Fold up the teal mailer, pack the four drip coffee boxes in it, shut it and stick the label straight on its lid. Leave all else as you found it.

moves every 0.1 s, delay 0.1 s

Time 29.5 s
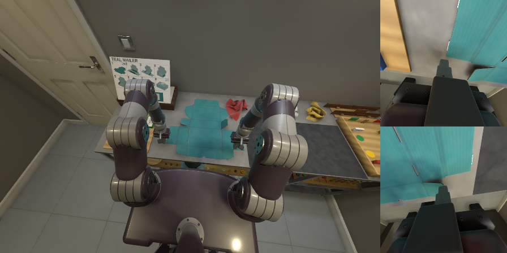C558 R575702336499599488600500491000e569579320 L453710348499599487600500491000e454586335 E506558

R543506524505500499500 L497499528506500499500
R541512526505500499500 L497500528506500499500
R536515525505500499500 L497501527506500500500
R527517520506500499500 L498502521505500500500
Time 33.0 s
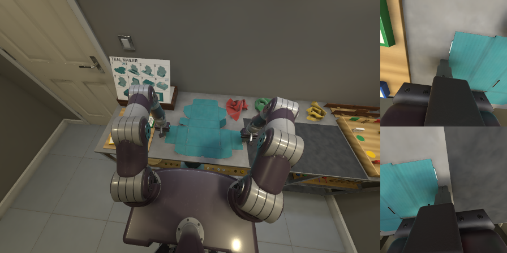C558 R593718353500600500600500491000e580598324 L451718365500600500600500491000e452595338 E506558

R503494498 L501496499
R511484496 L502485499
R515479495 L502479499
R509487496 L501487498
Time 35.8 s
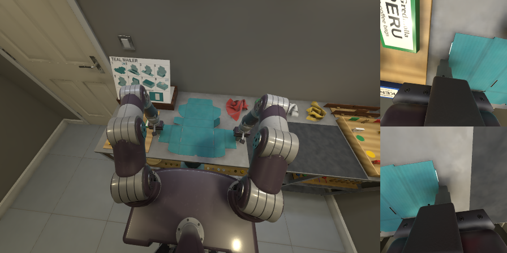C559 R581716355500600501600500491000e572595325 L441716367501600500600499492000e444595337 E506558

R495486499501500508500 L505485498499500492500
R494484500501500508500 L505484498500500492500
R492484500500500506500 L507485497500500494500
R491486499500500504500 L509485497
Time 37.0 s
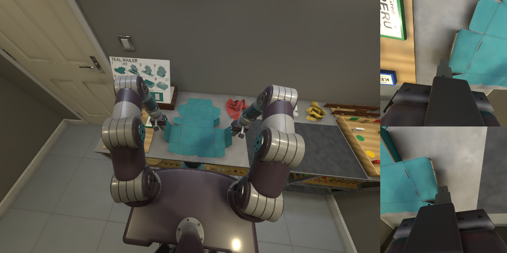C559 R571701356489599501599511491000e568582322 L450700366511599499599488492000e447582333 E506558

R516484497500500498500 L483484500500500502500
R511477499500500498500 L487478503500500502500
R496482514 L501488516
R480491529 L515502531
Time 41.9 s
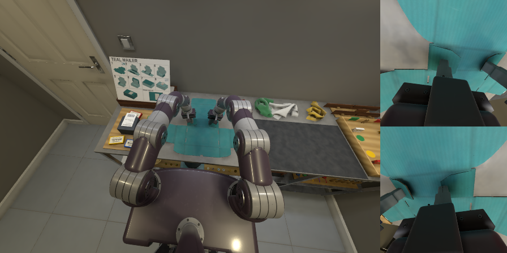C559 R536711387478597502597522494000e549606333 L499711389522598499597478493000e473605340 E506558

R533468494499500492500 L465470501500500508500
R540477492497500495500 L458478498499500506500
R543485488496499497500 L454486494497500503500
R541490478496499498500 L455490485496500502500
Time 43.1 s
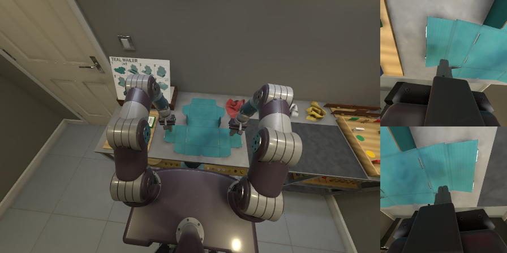C558 R566699349488599489599511493000e565581322 L464699356510599487599490494000e457580332 E506558

R502517455496499499500 L492517457496500501500
R501518464495499499500 L494518466496500501500
R501516476496500499500 L496516476496500501500
R501509487 L498509488
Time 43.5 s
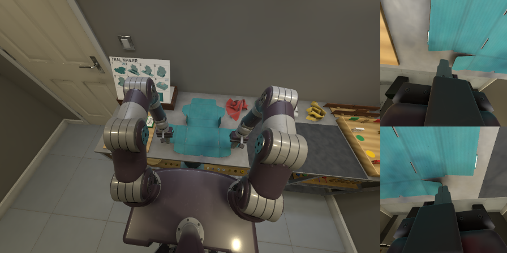C558 R567707332490598483599509492000e568584321 L461708339508598481599491495000e456584332 E506558

hold
hold
hold
hold
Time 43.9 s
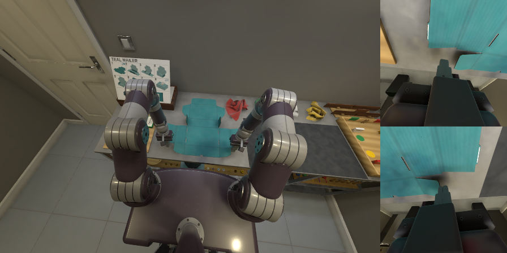C558 R567708330490598482599509492000e568585321 L461709338508598481599491495000e456585332 E506558

hold
R499500499
L500500499
hold
hold
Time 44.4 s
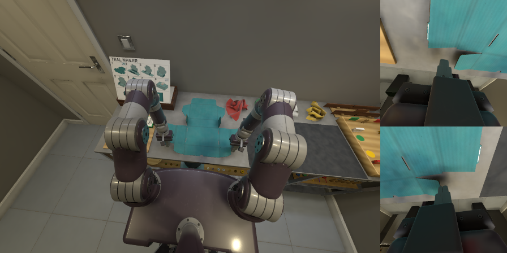C558 R567708330490598482599509492000e568585321 L461709338508598481599491495000e456585332 E506558

hold
R506503498499501500500 L507501499
R512508498 L514505500500501501500
R509516499 L510513500
R503521500 L504518499
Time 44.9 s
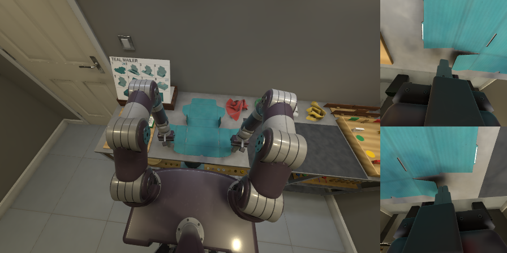C558 R570712330489598481599509491000e570589322 L465712338506598480600492494000e460588334 E506558

R495514500 L504514498
R489502500 L508504498500500499500
R487490499 L511491497
R487481499500501501500 L513481497500500498500
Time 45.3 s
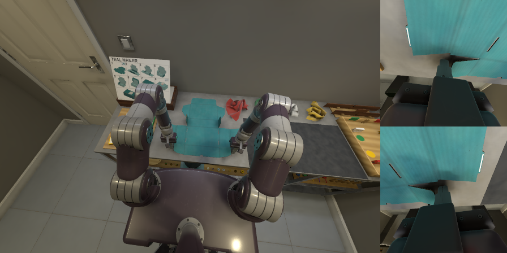C559 R568715330490598481599509491000e568591323 L468715337507598480599492494000e462590333 E506558

R485477500500501502500 L515477498500499498500
R482478501500501502500 L518477497500499498500
R478480502500500503500 L524480497500499497500
R473483502500500503500 L528483497499499497500
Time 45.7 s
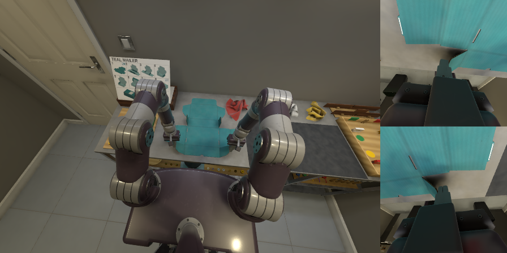C558 R559705331487597482599511490000e563582321 L476705337510598480599489495000e467581330 E506558

R468489502500501504500 L532489497499500496500
R465497501500501505500 L533497497500500495500
R468503502501501505500 L530504497500499495500
R472507502501501505500 L526509498500499495500
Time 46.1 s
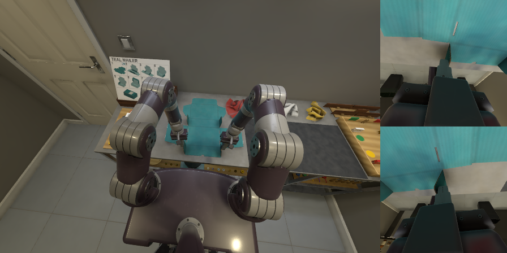C558 R547703332482597482598516490000e554581322 L489702336514597480599484496000e474581327 E506558

R475513501500501506500 L523514498499499494500e512515505
R477518501500501506500 L521519499499499494500
R481521501 L518522498500499496500
R485521501 L514522498
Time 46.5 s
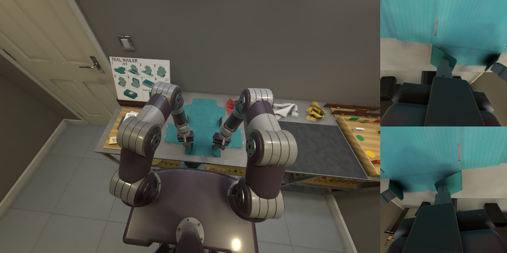C558 R536709333476595482597522488000e549589324 L499710336521595479597477497000e480589329 E506558

R492514500501500501500 L508514498
R495506498 L501506498
R489503495 L491502494
R482503491 L483502491
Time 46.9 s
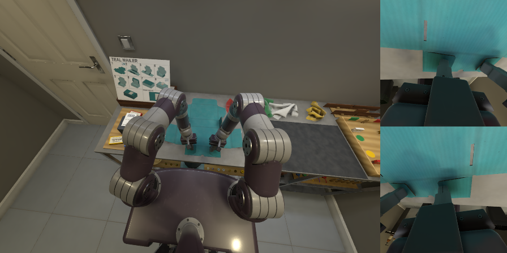C558 R532714333475595483597523488001e546592325 L501715335522595480597477497000e480593329 E506558

R486503492 L487502493
R495500495 L493500496
R506488497499500499500 L490487498500500502500
R517474498499499497500 L481474499500501505500
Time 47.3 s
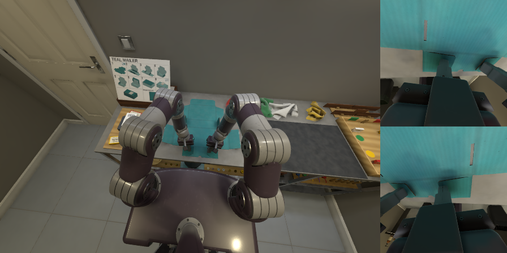C558 R529713330475595483597523488000e545590323 L497714333522595480597477497000e477590328 E506558

R528469497499498494500 L472469500500501507500
R534471496500499492500 L467471501501502508500
R530471499504499492500 L471471504505502507500
R524469503508499493500 L477469507509501505500
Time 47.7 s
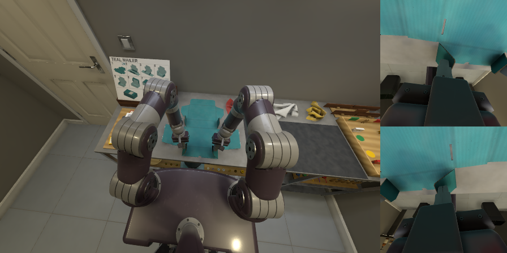C558 R541701330484597484598514490000e551576319 L485701334513597481599486495000e471576326 E506558

R524470508511499493500 L477469513512500505500
R524473511512500494500 L476473518513500504500
R516484508508500496500e506484493 L485484513508500503500e492488493
Re502495501 Le499496500
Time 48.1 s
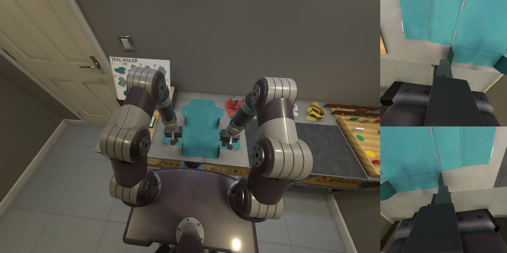C558 R551689334492600500599508492000e554565312 L475689341508600498599492493000e466565321 E506558

hold
hold
hold
R500498498500500500500
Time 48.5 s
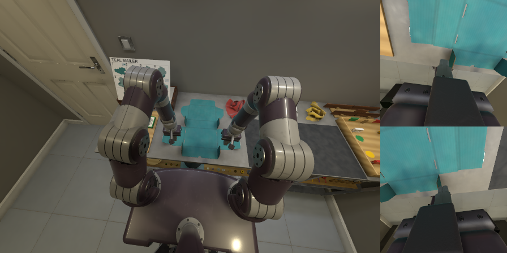C559 R551690334493600500599507492000e554566312 L475690341506600499600494493000e467566320 E506558

L499498498
L499498498
hold
hold
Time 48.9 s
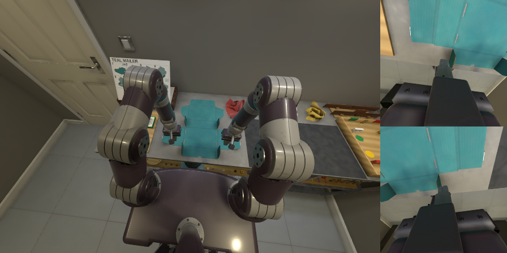C558 R552690334493600500599507492000e554566312 L475689340506600499600494493000e466565320 E506558

hold
R484499508503485501500 L506499494501516499500
R467498517505471502500 L513499490501532499500
R461499519506466503500 L515500489501537499500
R460502519506466504500 L514500489500537498524
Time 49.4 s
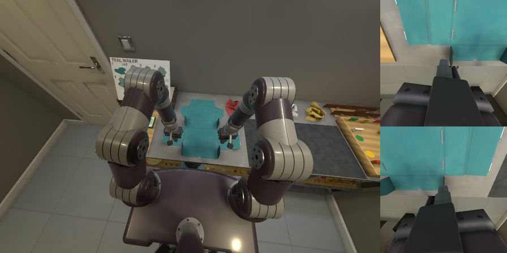C558 R543689339491600502598508520000e547568312 L478689338507600498593493463000e469566318 E506558

R461504520506466504500 L513502488500536498500
R461507521507466504500 L512505488501536499535
R462510520507465504500 L507509492501537499500
R464514518507466503500 L502514494501536498527
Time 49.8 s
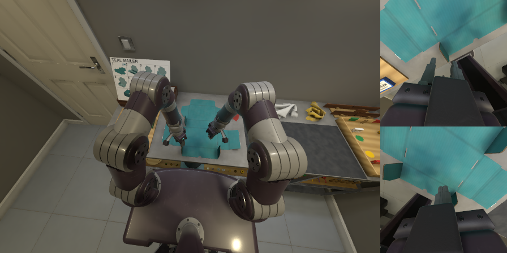C558 R526693348484599505574509567000e539575314 L484691333506600495558492419050e473568316 E506558

R466520517507466503500 L500516496501536498500
R469525515506466504500 L500516498501535499517
R475530512506466504500 L500516500501530499500
R481533508506469504500 L501515500501523499500
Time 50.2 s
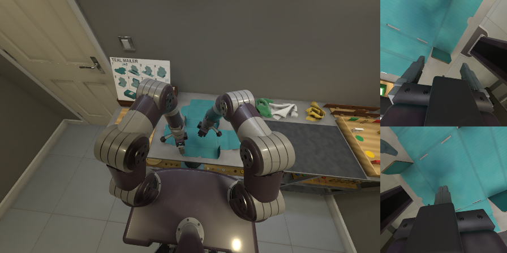C558 R511705355477597502524504597000e533589319 L484700332505600492503492400094e474576317 E506558

R488529504505482503500 L501512500501512500500
R494522501503494501500 L501509499500504500500
R499511499 L501504499
L500501499
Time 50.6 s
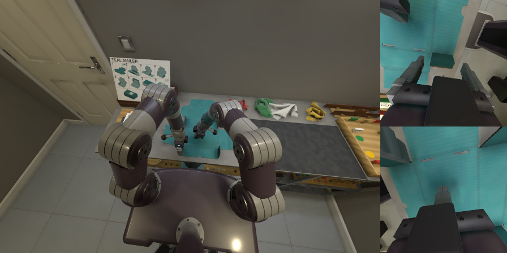C559 R507714356475597501507501600000e531599320 L484704332504600492491492401094e475580318 E506558

hold
R500499500 L500499499
hold
hold
hold
